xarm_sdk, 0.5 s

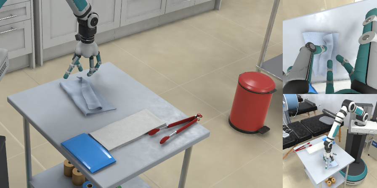R 504 -340 86, 0 0 -100, -35 -94 0, 38, tips 0 -27 146, 113 -37 129, 16 22 146, -16 22 146, -113 -37 129. Camera -1278 -594 1179, 83 0 -55, 6 -99 9
arm.set_servo_cartesian([503.6, -340.2, 85.7, 180.0, -0.2, -20.5])
arm.set_gripper_position(203)
arm.move_thumb(0.0, -26.8, 146.4)
arm.move_index(112.8, -36.6, 129.2)
arm.move_middle(15.9, 21.8, 146.1)
arm.move_ring(-15.9, 21.8, 146.1)
arm.move_little(-112.6, -36.7, 129.0)

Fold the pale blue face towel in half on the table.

arm.set_servo_cartesian([465.9, -328.4, 98.1, 179.9, 0.3, 6.0])
arm.set_gripper_position(205)
arm.move_index(112.9, -36.7, 129.5)
arm.move_middle(16.0, 22.2, 146.2)
arm.move_ring(-16.6, 22.3, 145.9)
arm.move_little(-112.8, -36.3, 129.1)
